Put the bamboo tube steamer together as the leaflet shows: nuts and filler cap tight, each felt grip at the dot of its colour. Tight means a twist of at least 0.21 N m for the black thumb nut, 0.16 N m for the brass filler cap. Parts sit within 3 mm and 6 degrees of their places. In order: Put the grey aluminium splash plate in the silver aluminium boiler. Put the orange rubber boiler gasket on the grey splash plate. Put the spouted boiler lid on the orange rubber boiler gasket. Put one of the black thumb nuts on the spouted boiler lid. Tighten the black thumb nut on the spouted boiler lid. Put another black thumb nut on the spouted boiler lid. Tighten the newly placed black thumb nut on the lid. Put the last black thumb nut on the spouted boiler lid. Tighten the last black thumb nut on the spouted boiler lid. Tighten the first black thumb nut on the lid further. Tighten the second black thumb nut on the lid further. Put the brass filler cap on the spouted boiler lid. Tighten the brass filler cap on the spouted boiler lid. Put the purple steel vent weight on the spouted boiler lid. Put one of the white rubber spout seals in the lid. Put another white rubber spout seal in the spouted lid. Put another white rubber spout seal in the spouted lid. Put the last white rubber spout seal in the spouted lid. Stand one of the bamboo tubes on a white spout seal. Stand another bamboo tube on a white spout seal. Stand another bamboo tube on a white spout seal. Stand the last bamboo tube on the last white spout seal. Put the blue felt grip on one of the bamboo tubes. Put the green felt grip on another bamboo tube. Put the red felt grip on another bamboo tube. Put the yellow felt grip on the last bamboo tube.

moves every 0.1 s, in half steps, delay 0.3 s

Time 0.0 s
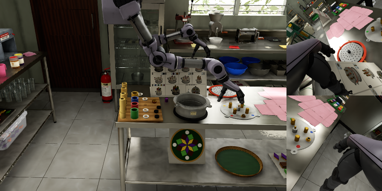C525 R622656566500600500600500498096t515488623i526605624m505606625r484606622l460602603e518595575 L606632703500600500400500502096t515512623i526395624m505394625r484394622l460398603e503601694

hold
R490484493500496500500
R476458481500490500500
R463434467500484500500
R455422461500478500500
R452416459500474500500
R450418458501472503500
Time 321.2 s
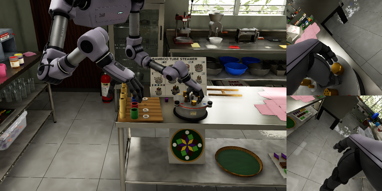C525 R483598457500600500599500489096t515488623i526605624m505606625r484606622l460602603e403591499 L577669591499600500400499507039t515480624i523426625m505426625r489460566l473462560e486606638

L503498499503392499500
L503498499503392499500
L503498499504390502500
L503498499504392502500
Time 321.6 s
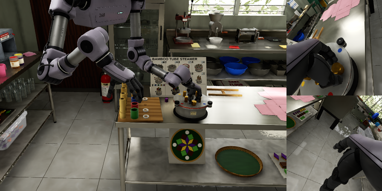C525 R483598457500600500599500489096t515488623i526605624m505606625r484606622l460602603e403591499 L577669591499600499430499429039t515480624i523426625m505426625r489460566l473462560e492605618

L502496501504390502500
L502496501502392501500
L502498501501396503500
L501498503501434503500
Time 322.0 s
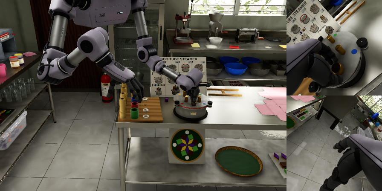C525 R483598457500600500599500489096t515488623i526605624m505606625r484606622l460602603e403591499 L577669591500600499500499400039t515480624i523426625m505426625r489460566l473462560e510600606

L499498502501474503500
hold
Lm500499501
Lt500498500i500501500m500500501
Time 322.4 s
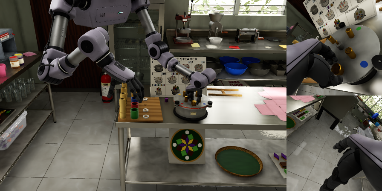C525 R483598457500600500599500489096t515488623i526605624m505606625r484606622l460602603e403591499 L577669591500600499548500412039t515480624i523426625m505427625r489460566l473462560e521595603

L500508500500502500500t500495500i500504500m500504500
L500514500500504500500t500495500m500505500
L500512500500506500500t500495500i500504500m500505500
L500504500500514500500t500496500i500504500m500504500
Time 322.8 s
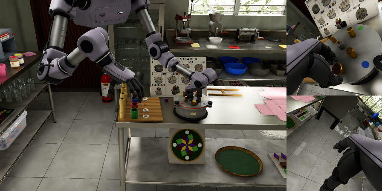C525 R483598457500600500599500489096t515488623i526605624m505606625r484606622l460602603e403591499 L577669591499600499548500412036t515479624i523427625m505428625r489460566l473462560e522594602

L500502500498548499500t500499500i500504500m500503500
L498502499498584499500t501495499i500502500m500502499l500500499
L497502501500604500500t501486496i500506498m500507497r500499498l500500498
L500500500501608498500t502477493i499510497m500509496r500500497l500500497
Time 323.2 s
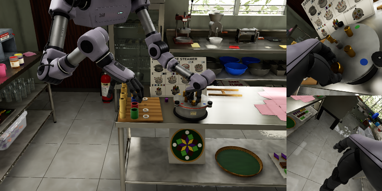C525 R483598457500600500599500489096t515488623i526605624m505606625r484606622l460602603e403591499 L577671591499600500540500408028t515475625i522431625m505433625r489460566l473462560e521594602

L502498501499610497500t501480494
L500498500499608497500t501480494i499511497m500509497r500500497l500500498
L503498499499608497500r500500497l500500498
L503498499499608497500t501481494l500500498
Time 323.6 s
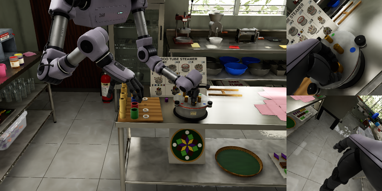C525 R483598457500600500599500489096t515488623i526605624m505606625r484606622l460602603e403591499 L577671591498600500459499409024t515472624i522432625m505434624r489460563l473462557e501603611

L503498499499610497500t502482495i499510498m500508498r500500497l500500498
L500496500498610499500t502483495i499509498l500500498
L501496498498608499500t502484496r500499497l500499498
L501498498498608499500t502485496i499509498m500507497l500499498
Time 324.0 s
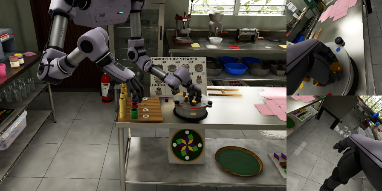C525 R483598457500600500599500489096t515488623i526605624m505606625r484606622l460602603e403591499 L577671591499600502407499464024t514472624i522432625m505434625r489460560l473462555e487606626

L501498498498606499500t502487496i499508498r500499498l500499498
L501498498497606501500t502488497i499507498m500506498r500499499l500499498
L500498500497610501500i500506498m500505498r500499499
L499498497497610501500t502488497r500499499l500499499
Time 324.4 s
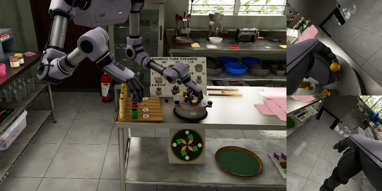C525 R483598457500600500599500489096t515488623i526605624m505606625r484606622l460602603e403591499 L577671591500600502408499539024t514473624i522432625m505434625r488459557l473461552e487605642

L499498497499610502500r500499499
L499498497499608502500t502486496m500506498
L498498499499608502500t502485496i499507499
L498498499498608504500
